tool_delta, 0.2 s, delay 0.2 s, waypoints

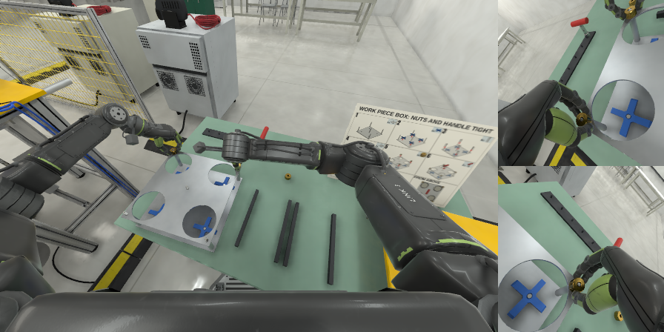R -43 487 389, -2 100 -1, 7 1 100, 17, tips 12 31 124, 24 63 125, 6 63 125, -9 40 60, -21 40 54. L -305 487 464, 0 100 1, -82 1 -57, 16, tips 18 -31 124, 24 -60 125, 6 -63 125, -9 -40 59, -21 -40 54. Base. Head 0 52. Camera 592, 0 79 62, 100 0 0

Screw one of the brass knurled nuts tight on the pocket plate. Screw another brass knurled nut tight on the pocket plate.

R501500498500499525507t503497499i500505500m500503499r500500501l500500501 L498500499502500524510t498505500i500495500m500495500r500500501l500500501 B500500500 E500498
